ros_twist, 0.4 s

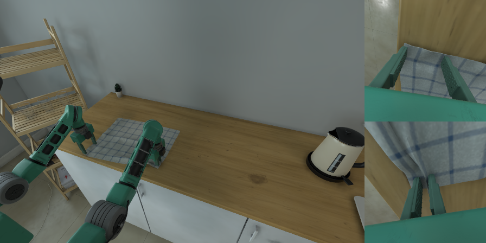R 595 -205 863, 0 0 -100, 100 0 0, 14. L 548 209 877, 0 0 -100, 100 0 0, 69. Base. Camera 73 -570 1655, 71 30 -63, 37 -93 -3

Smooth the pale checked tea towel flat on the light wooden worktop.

right_twist: {linear: {x: 0.016, y: 0.000, z: -0.005}, angular: {x: 0.00, y: 0.01, z: 0.00}}
right_gripper: {position: 0.007}
left_twist: {linear: {x: 0.056, y: 0.001, z: 0.114}, angular: {x: 0.00, y: 0.00, z: 0.00}}
left_gripper: {position: 0.069}
cmd_vel: {linear: {x: 0.000, y: 0.000}, angular: {z: 0.000}}
